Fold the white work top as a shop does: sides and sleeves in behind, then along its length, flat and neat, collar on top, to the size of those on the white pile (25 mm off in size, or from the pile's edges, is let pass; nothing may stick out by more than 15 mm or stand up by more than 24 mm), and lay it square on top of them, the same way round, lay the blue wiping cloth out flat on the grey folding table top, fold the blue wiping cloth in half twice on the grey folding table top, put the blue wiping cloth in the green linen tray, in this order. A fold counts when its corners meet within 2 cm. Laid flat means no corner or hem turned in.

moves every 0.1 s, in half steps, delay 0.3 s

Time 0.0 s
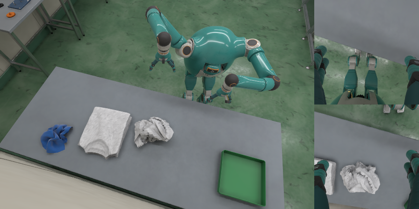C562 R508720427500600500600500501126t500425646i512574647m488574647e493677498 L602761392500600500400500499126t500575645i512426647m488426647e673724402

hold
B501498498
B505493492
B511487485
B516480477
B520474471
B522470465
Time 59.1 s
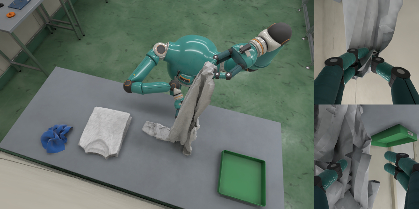C562 R547761355536548420591500541061t500460646i512537647m488538647e454751415 L543621339414535462540500409000t500505646i512496647m488495647e612666392

hold
hold
hold
hold
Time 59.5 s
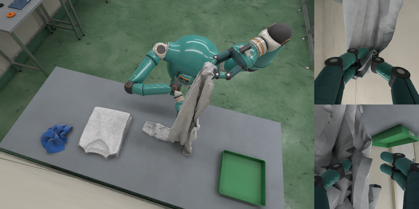C562 R548762353536548420591500541051t500464645i512532646m488532646e456752414 L543621339414535462540500409000t500505646i512496647m488495647e612666392

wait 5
Rt500507500i500495500m500495500
Rt500502500i500498500m500498500
Rt500506499i500495499m500495499
Rt500516496i500487498m500487498
Rt500503500i500498500m500498500
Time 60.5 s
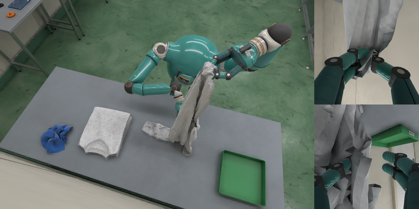C562 R548762353536548420591500541050t500466645i512533646m488533646e456752414 L543621339414535462540500409000t500505646i512496647m488495647e612666392

Rt500508499i500493500m500494500
Rt500501502i500497501m500497501
Rm500497501
Rt500499501i500500501m500500501
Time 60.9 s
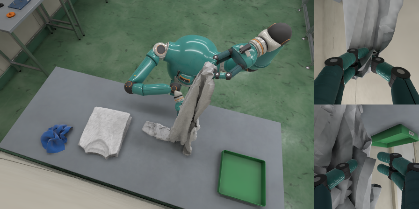C562 R548762353536548420591500541034t500475644i512526646m488527646e456752414 L543621339414535462540500409000t500505646i512496647m488495647e612666392

Rt500510497i500492498m500492498
Rt500500501i500499500m500498500
Rt500504499i500496499m500496499
Rt500499502i500500501m500500501
Rt500503501i500497501m500497501
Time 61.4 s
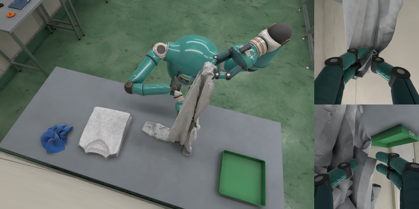C562 R548762353536548420591500541026t500479644i512522646m488523646e456752414 L543621339414535462540500409000t500505646i512496647m488495647e612666392

Rt500503501i500497501m500497501
Rt500505500i500496500m500495500
Ri500495500m500495500
Rt500505500i500495500m500495500
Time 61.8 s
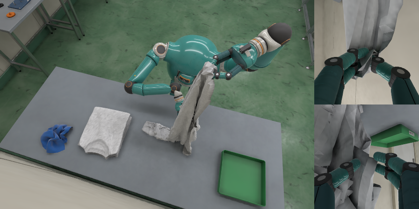C562 R548762353536548420591500541021t500482645i512519646m488520646e456752414 L543621339414535462540500409000t500505646i512496647m488495647e612666392

Rt500505500i500495500m500495500
Rt500505500i500495500m500495500
Rt500505500i500495500m500495500
Rt500505500i500495500m500495500
